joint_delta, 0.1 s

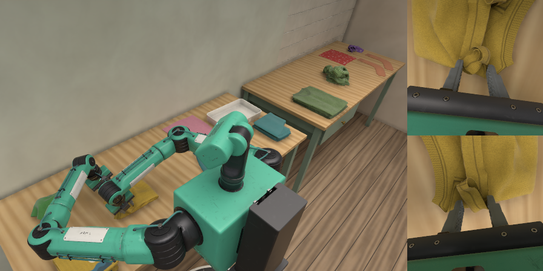R joints 84 -14 -101 80 77 -102 92, 480 156 847, 18 -37 -91, 1 -93 38, 40. L joints 72 39 -79 86 98 -80 -138, 621 157 846, -17 -37 -91, -1 93 -38, 40. Torso joints 594. Base. Camera -313 540 1946, 54 -57 -62, -69 -72 6

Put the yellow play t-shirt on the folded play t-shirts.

R496521510521492525504500 L520492474500492492519500 B500500500
